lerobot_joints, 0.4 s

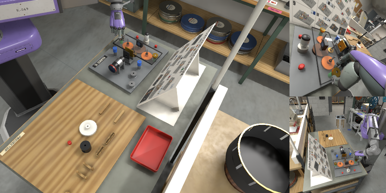R joints -81 87 154 -35 -99 107, 250 590 64, 0 0 -100, 89 -46 0, 22, tips 15 29 121, 24 66 123, 6 66 122, -8 31 76, -17 31 67. Torso joints 662. Base. Camera 1033 111 842, -42 37 -83, 59 80 6
{"j1.pos": -81.4, "j2.pos": 86.8, "j3.pos": 153.6, "j4.pos": -35.3, "j5.pos": -98.6, "j6.pos": 107.3, "grip.pos": 24, "thumb_x.pos": 15.0, "thumb_y.pos": 29.1, "thumb_z.pos": 120.7, "index_x.pos": 23.7, "index_y.pos": 66.1, "index_z.pos": 122.5, "middle_x.pos": 5.7, "middle_y.pos": 66.5, "middle_z.pos": 121.7, "ring_x.pos": -8.3, "ring_y.pos": 30.5, "ring_z.pos": 75.7, "little_x.pos": -17.4, "little_y.pos": 31.4, "little_z.pos": 67.2, "t1.pos": 661.6, "forward.pos": 0.0, "left.pos": 0.0, "turn_left.pos": 0.0}

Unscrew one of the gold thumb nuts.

{"j1.pos": -80.3, "j2.pos": 86.5, "j3.pos": 78.4, "j4.pos": -35.5, "j5.pos": -74.2, "j6.pos": 74.1, "grip.pos": 7, "thumb_x.pos": 17.6, "thumb_y.pos": 49.8, "thumb_z.pos": 113.8, "index_x.pos": 22.1, "index_y.pos": 52.9, "index_z.pos": 119.8, "middle_x.pos": 5.4, "middle_y.pos": 57.3, "middle_z.pos": 118.8, "ring_x.pos": -8.2, "ring_y.pos": 28.9, "ring_z.pos": 69.8, "little_x.pos": -15.4, "little_y.pos": 29.7, "little_z.pos": 60.5, "t1.pos": 661.7, "forward.pos": 0.1, "left.pos": 0.0, "turn_left.pos": 0.0}
